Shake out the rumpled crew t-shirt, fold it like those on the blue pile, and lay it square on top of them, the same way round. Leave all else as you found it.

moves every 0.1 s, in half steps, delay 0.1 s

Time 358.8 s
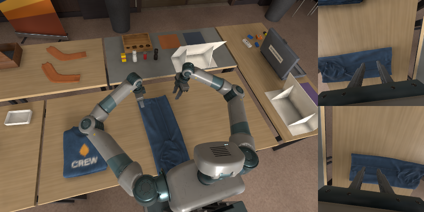C560 R549757421487599495531499405043e636715399 L490757402513599503471501596045e427714338

R501550497e497548499 L501550497e504550502
R502552499e497550499 L502552499e504552502
R502550499e497550499 L502550499e501548502
R501546497e496550500 L502546499e502548503
R501548497e496552500 L501548497e502552503
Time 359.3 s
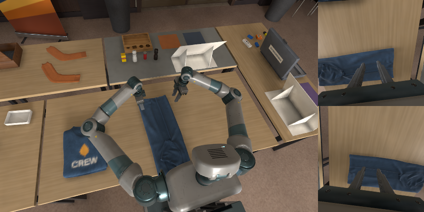C560 R549766421487599495531499405043e636723399 L490767402513599503471501596045e427722337

R501550497e496554500 L501550497e502556503
R501554497e496558500 L501554497e504558502
R501548497e496552500 L501548497e502554503
R501552497e496556500 L501552497e502556503
R501552497e496558500 L501552497e502558503
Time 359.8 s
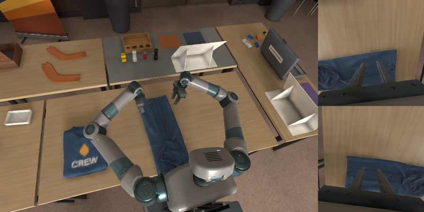C560 R549777421487599495531499405043e636734399 L490777402513599503471501596045e427732337

R502556499e496562500 L501558497e504560502
R500552500e496556500 L502552499e504556502
R499542498e496546500 L502540499e503548505
R501524497e494532502 L502524499e503534505
R501510497
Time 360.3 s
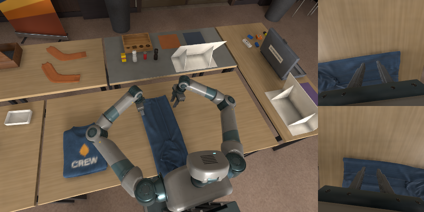C560 R549787421487599495531499405043e636744399 L490787402513599503471501596045e427743337

hold
hold
hold
R495504510e492490503 L498504511
R489510524499500498500e484476505 L494508528498500501500
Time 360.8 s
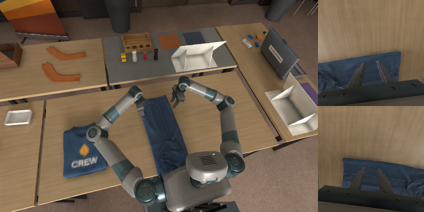C560 R549788421487599495531499405043e636746400 L490788402513599503471501596045e428745338

R479516542497500499500 L489514550497500499500
R472522556496502498500 L486518568496500500500
R466524566496502498500 L485524581496500500500
R464526570496502498500 L487526587496502500500
R464526570496502498500 L487528587497502499500
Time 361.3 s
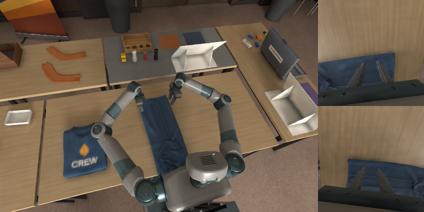C560 R544791431488599493530496405043e629743401 L487792414513599500471504596045e433745343

R464526570 L487526584497502499500
R464524570498502497500 L486526585497500499500
R464524570498502497500 L486526585498500501500
R464526570498502497500 L483528585497500502500
R466534566496502498500 L482534580497500502500
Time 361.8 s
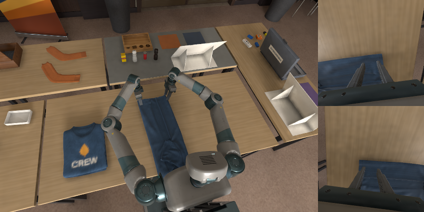C560 R537797445490599489529492405043e614742401 L485797431515599497472507596045e446744352

R472550556496500498500 L488546567496500500500
R476564544496500498500 L494560554496500500500
R485564529 L500562533496500500500
R491556515499500498500 L502554518
R497536507 L502536506
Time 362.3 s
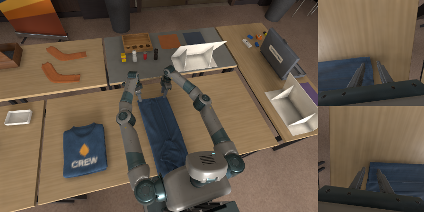C560 R532808455492599485528488405043e593743399 L483808444516598492472512595045e467742363

hold
hold
hold
hold
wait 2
L502496492
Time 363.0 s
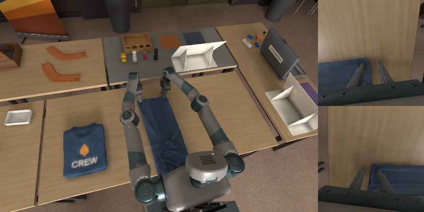C560 R531811456492599485528488405043e589744397 L483811445515599492472512595045e473743364

R503498493 L504496491
hold
hold
hold
hold
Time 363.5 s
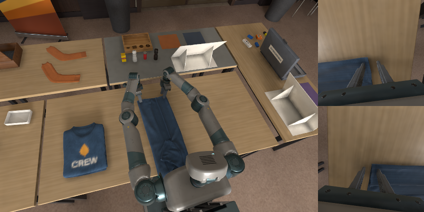C560 R531811456492599485528488405043e589744398 L483811444515599492472512595045e472743364

R503500493 L501500490
R504502491 L503502486
R502504489 L504504483
R501506490 L506506487
R502506492 L505506490
R501508494 L505508492
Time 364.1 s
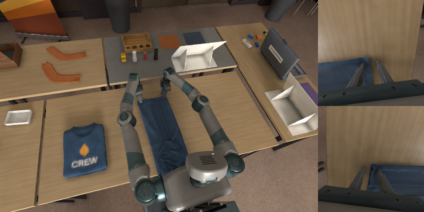C560 R531812455492599485528488405043e591745398 L483812443514599492472512595045e468745363

R501508494 L503506493
R501508494 L503508493
hold
R501506494 L501506494
R503506493497500499496 L503506493497500499494
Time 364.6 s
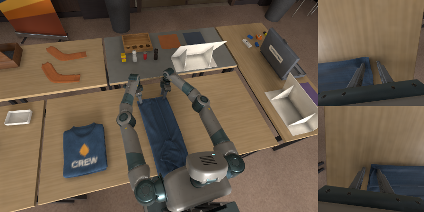C560 R531813455492599486528489405043e591746398 L484813443514599493472511595045e467746362

R502506492
R502506489497500499493 L504504491497500499495
R504504488 L504504488
R504504488498500501495 L506504487499500498495
R505504485 L505504485
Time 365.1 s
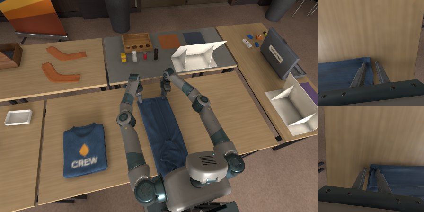C560 R531813455492599486528489405034e592746398 L484813443514599493472511595035e467746362

R503502486497500499494 L505502485499502498494
R505502485497500499500 L505502485
R504502488497500499493 L504502488499500498495
R504504488 L502502489
R502504489500500500495 L504504491500500500493
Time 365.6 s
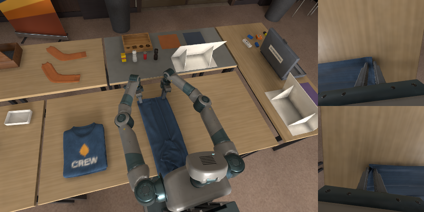C560 R532813453492599485528488405018e594747399 L484813441515599492472512595019e464747361

L504504491
R504504491500500500495 L504504491500500500496
R504504491 L504504491
R504504491500500500496 L502504492500500500497
L502504492
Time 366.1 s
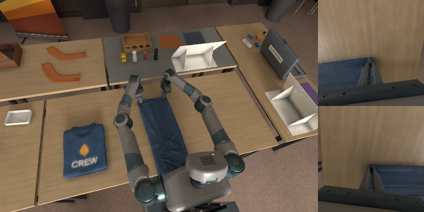C560 R532813452492599485528488405010e596747399 L485813440515599492472512595009e463747360

hold
hold
R502506496
R502506496500500500490
R502504496
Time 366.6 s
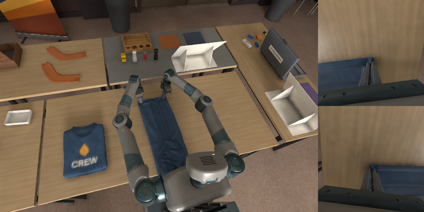C560 R532812452492599485528488405005e597747399 L485813439515599492472511595005e462747360

hold
hold
L501506497
hold
hold
hold
R504504500
hold
R504506500
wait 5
R503504501
hold
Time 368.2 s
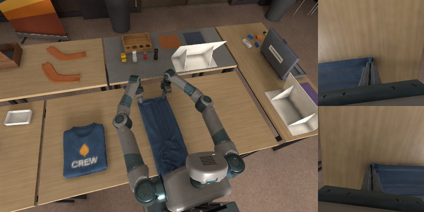C560 R532812451491599485528488405004e597747399 L485813439515599492472512595005e462747360

R502506499
R503506498
hold
hold
hold
hold
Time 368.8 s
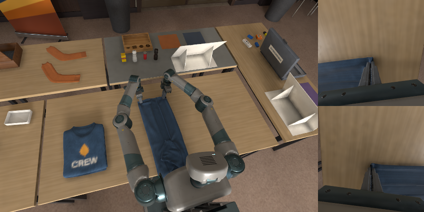C560 R532812451491599485528488405004e597747399 L485813439515599492472512595005e462747360

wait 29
R503498498 L501498494
R504488495 L502488492
R506476491 L501476487
R506464487503500501500 L500464486503500501500
R505454485 L502454485
R505452482503500501500 L503450486506500501500
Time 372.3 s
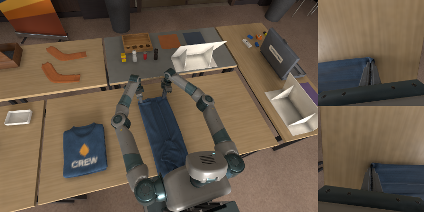C560 R533809451492599486528489405004e600746400 L485809438514599493472511595004e459747359

R505458485503502501500 L504456488
R505468490 L502466489
R503478493
R501486494500500500500
L501494494
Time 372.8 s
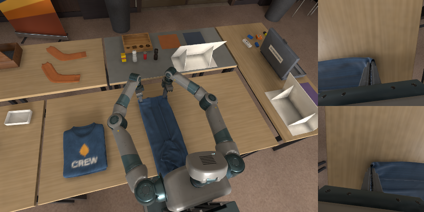C560 R533802449491599488528491404004e604743401 L485803436514599495472509596004e455744357

R501496497
hold
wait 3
L502498499
hold
hold
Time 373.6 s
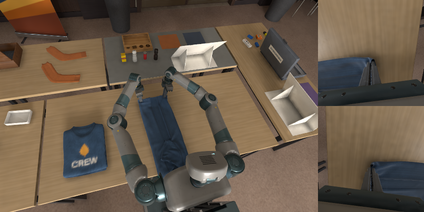C560 R533801449491599488528491404004e604743401 L486802436514599495472509596004e455744357

hold
R504490488 L502490489503498501500
R508478476503500501500 L505478475
R515462460506500501500 L511462457504500502500
R519448445 L516448443506500501500
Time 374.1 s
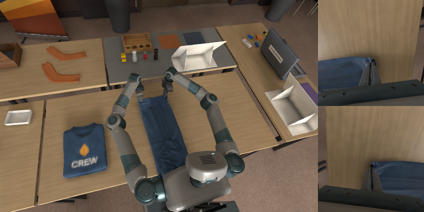C560 R534800447491599489528491404004e606743401 L486801434514599496471508596004e453744356

R520440435504498502500 L520440435506500501500
R520436430504498502500 L521436432506500501500
R518436432504500502500 L522434431506500501500
R521436432506500501500 L526432429506500501500
R521436432506500501500 L526432429506500501500
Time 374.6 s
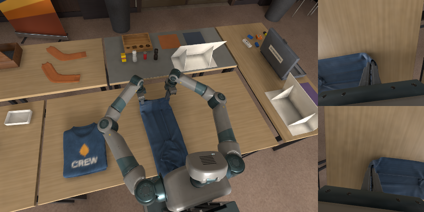C560 R537788435490599493528496404004e618740402 L490789422512599500472503596004e442741350

R521434432507500503500 L523434428506500501500e461458473
R522436434507500503500e543460496 L521434429507500503500e462454474
R524436433507500503500e544450495 L524432430508500502500e469452477
R525434432507500503500 L524432430
R524434430507500503500 L524430430507500500500e476450477
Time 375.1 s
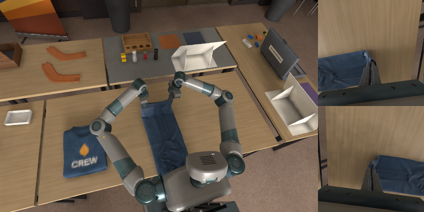C560 R541776422488599499528502404004e628733401 L495776409510599506471497596004e434734344

R521434429506500501500 L521432429506500501500e478442476
R520434430506500501500 L521434429507500503500e479438475
R519434429507500503500e527442490 L522434427507500503500
R519436429508500502500e530434488 L521434425508500502500
R521436429508500502500e527438487 L521432425508500502500
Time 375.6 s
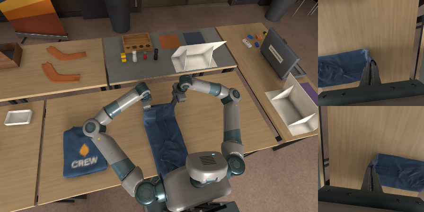C560 R545763408486599504528508404004e635724400 L499763395509599511471492595004e429723339

R521436429508500502500e523446488 L522432427508500502500
R524436433509500504500 L523432428509500504500e493450481
R526434433511500502500 L525434427509500504500e492430472
R525432432511498502500 L524434426511500502500e495426470
R523432428511498502500 L524434426511500502500e496432472
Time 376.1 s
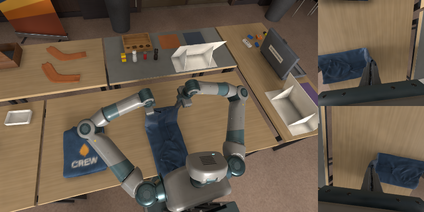C560 R550750395484598511528515405004e640712397 L503750381507598518472484595004e426712334

R521432429511500502500 L522434427511500502500e501440476
R521434432511500502500e517436478 L521438429509500504500
R520444442509500504500e519430471 L518446439509500504500
R516454454507500503500e519440474 L517454452
R511472469 L511470469
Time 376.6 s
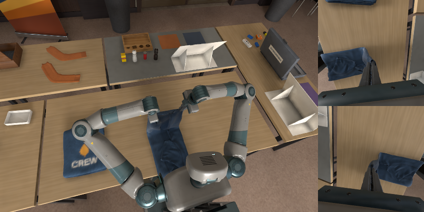C560 R554738382482597519528523407004e643700393 L507738368505596526472476593004e426699329

hold
L501494494
hold
hold
hold
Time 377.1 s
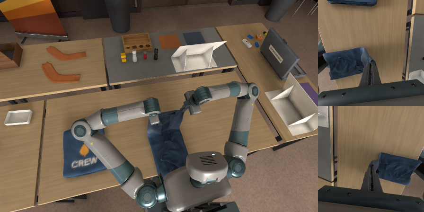C560 R555736380482596519527523407004e645695391 L508735365505596527472476593004e427696328

R501496497503500501500
hold
hold
R501498497
hold
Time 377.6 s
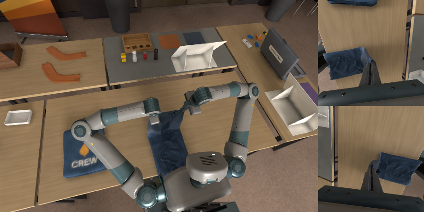C560 R555735380482596520527524407004e645695391 L508735365505596527472476593004e427696328

hold
hold
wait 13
R500498500
L500498500 B499500500
R499498503 L499498503
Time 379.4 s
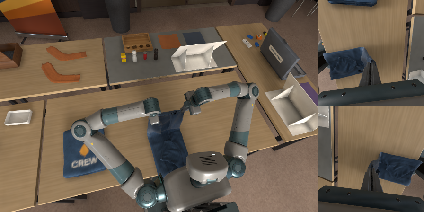C560 R555735380482596520527524407004e645695391 L508735365505596527472476593004e427696328

R499498503 L499498503 B498500500
R498498504 L499498506 B497500500
R497498507 L499498506 B496500500
R497498507 L498498508 B495500500
R498498511 L498498511 B494500500
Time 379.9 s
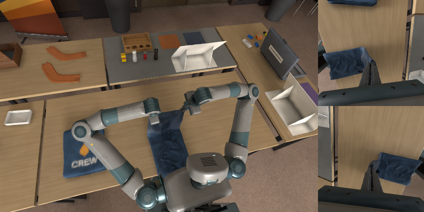C560 R555735380482596520527524407004e645695390 L508735365505596527472476593004e427696327

R498498511 L496498512 B494500500
R497498514 L497498514 B494500500
R496498517 L496500517 B493500500
R495498518 L495500518 B492500500
R496498519 L495498518 B491500500
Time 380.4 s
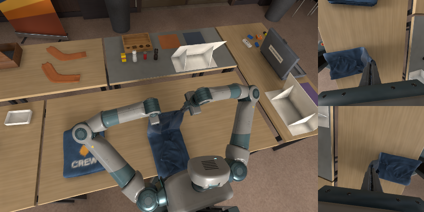C560 R555735379482596520527524407004e645696387 L509735365505596527472476593004e428697324

R494498520 L494496520 B491500500
R493498523 L493498523 B491500500
R493500526 L493498526 B490500500
R493500526 L491500527 B489500500
R493498526 L493498526503500501500 B488500500
